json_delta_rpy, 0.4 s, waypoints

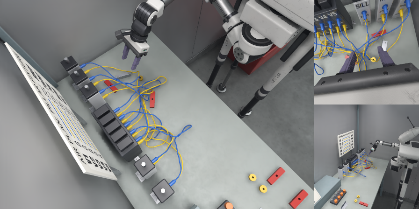R 662 -302 1094, 50 -2 -86, -3 -100 0, 60. Base. Camera 885 192 1846, -23 -32 -92, -76 64 -3

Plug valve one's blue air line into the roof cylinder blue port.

{"arm": {"position": {"x": -3.3, "y": 3.0, "z": 0.6}, "rotation": {"roll": 0.3, "pitch": 0.2, "yaw": 0.1}}, "base": {"forward": 0.2, "left": 0.1, "turn_left": 0.0}}
